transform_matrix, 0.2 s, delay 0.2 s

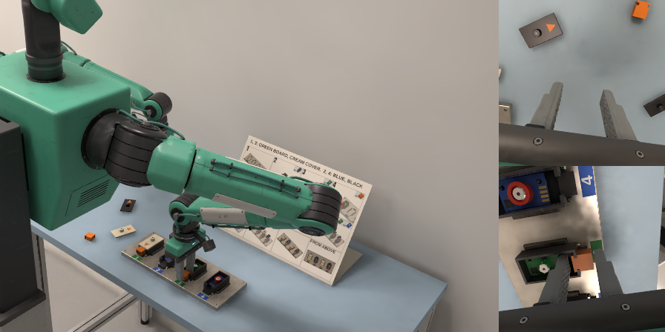R 285 -212 39, 0 0 -100, -100 -1 0, 29. L 521 120 133, 0 1 -100, 100 1 0, 44. Base. Camera -720 -1057 1126, 72 48 -49, 59 -80 8
right matrix: 0.009 -1.000 0.005 0.285 -1.000 -0.009 -0.003 -0.212 0.003 -0.005 -1.000 0.039; gripper: 0.029
left matrix: -0.005 1.000 -0.001 0.521 1.000 0.005 0.010 0.120 0.010 0.000 -1.000 0.133; gripper: 0.044
base: 0.000 0.000 0.000

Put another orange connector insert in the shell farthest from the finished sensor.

right matrix: 0.096 -0.995 0.003 0.282 -0.995 -0.096 0.000 -0.197 0.000 -0.003 -1.000 0.071
left matrix: -0.005 1.000 0.001 0.521 1.000 0.005 0.011 0.120 0.011 0.001 -1.000 0.133
